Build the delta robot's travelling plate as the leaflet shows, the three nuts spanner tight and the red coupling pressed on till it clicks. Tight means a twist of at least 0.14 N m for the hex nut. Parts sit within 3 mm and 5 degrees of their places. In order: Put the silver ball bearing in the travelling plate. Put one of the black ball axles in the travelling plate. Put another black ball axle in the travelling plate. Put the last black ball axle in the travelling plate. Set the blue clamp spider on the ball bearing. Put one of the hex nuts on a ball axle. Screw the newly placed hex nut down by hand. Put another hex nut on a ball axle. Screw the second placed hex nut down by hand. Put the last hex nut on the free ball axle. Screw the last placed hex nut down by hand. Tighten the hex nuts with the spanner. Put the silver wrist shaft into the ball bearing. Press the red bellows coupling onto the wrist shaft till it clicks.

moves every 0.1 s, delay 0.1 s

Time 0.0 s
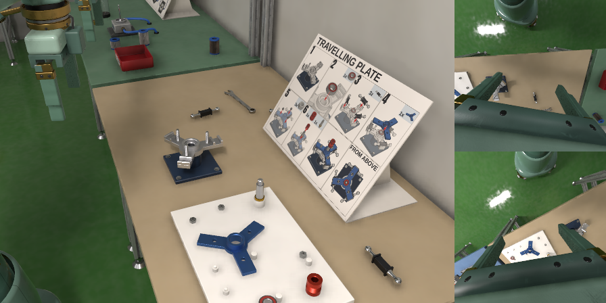C533 R434586416499600498489502599110e403545352 L420588513502600498491502600110e370549564

hold
L499500500
B502499500
R499499500 B504499499
B506498499
B508497499
B511496498
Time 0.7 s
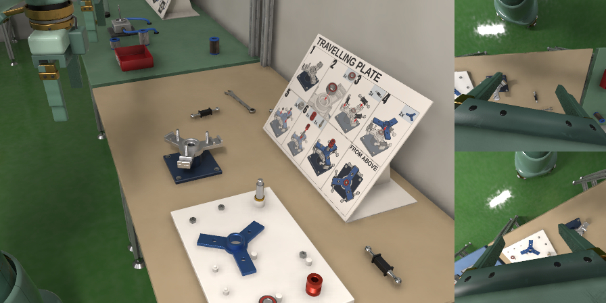C533 R436586415499600498489502599110e404545351 L422589512501600498492502600110e371549563

B513496498
B514495498
R500500500 L500499500 B515495497
B517494497
B519493497
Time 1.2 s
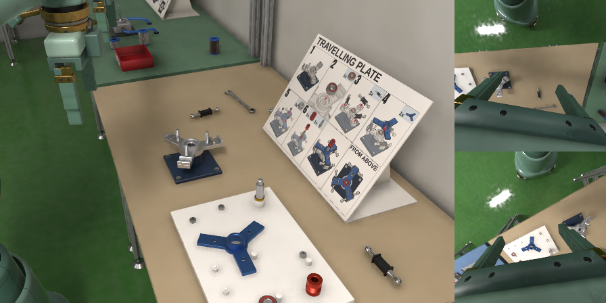C533 R443586412499600498490502600110e410545349 L430588510501600498493502600110e379549561

B521493497
B522493496
B523492496
B524491496
B525491496
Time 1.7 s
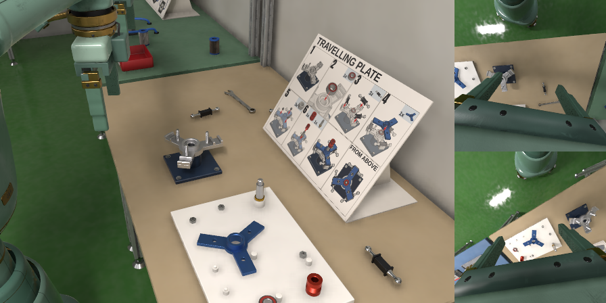C533 R455586408499600498492502600110e420545345 L443588505501600498494502600110e392549557

B526491496
B527491496
B527491496
B527491495
B528490495
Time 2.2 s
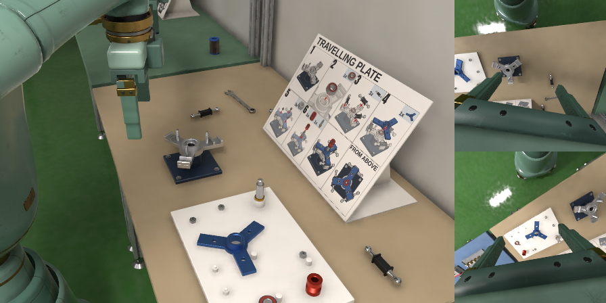C533 R469586402499600498493502600110e433545340 L459588500501600498495502600110e408549553

B528490495
B527491496
B527491496
B527491496
B526491496
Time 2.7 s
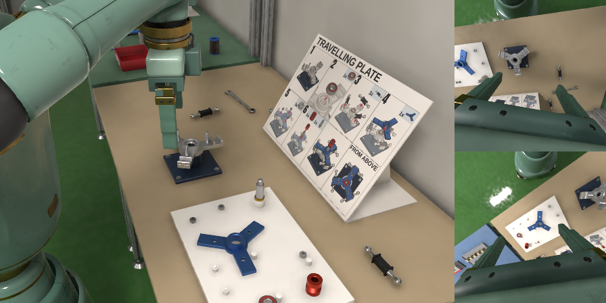C533 R483586396499600498495502600110e446545334 L474588494501600498497502600110e425549548

B525491495
B524492496
B523492496
B522492496
B521493497
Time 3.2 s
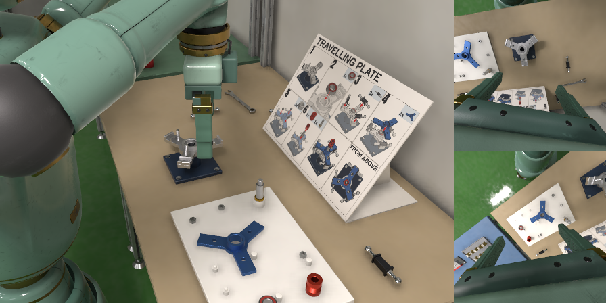C533 R496586390499600498496502600110e458545329 L488588488501600498499502600110e440549543

B520494497
B518494497
B516494497
B514495498
B512496498
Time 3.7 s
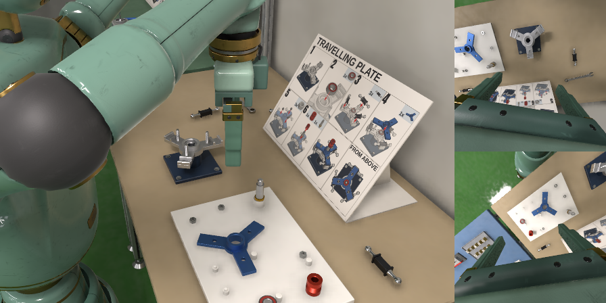C533 R505586386499600498497502600110e467545325 L499588484501600498500502600110e452549539

B511496498
B509497499
B506498499
B504499499
hold
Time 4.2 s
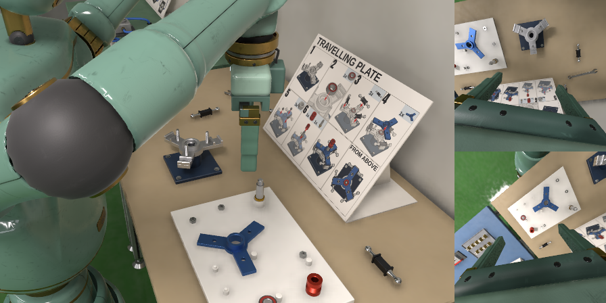C533 R510586383499600498498502600110e472545323 L504588482501600498500502600110e458549537

hold
hold
L499500501
R500503499 L500502506500502500500
R501507499500500500495 L501505513500505500500
R502511498 L501508521500508500500
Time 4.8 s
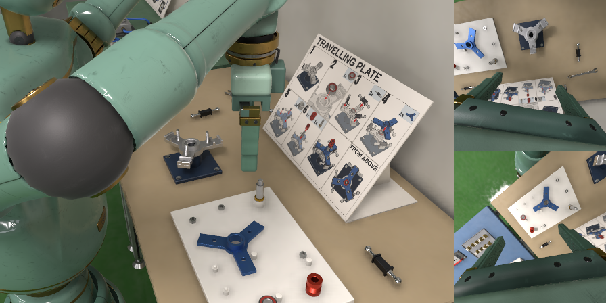C533 R510586383499600498498502600110e472545322 L504589483501600498501502600110e458549537

R503515497500500500490 L501510527500510500500
R502518496500501500500 L502512532500513500500
R502519495500501500496 L503514535500514500500
R503519495 L503514537501514500500
R503520495500500500496 L503513537501514500500
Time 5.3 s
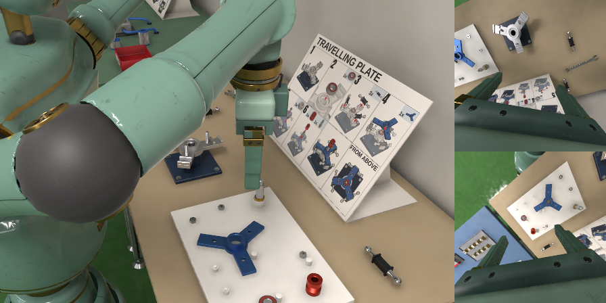C533 R511595382499600498499502600096e474550320 L505595497501600497521503598110e453559545

R503520496 L503513537500514500500
R503520496500501500495 L503514537500514500500
R503520496 L503515538501514499500
R503520496500500499496 L502516537501514500500
R503520496500500499500 L502515537500514500500
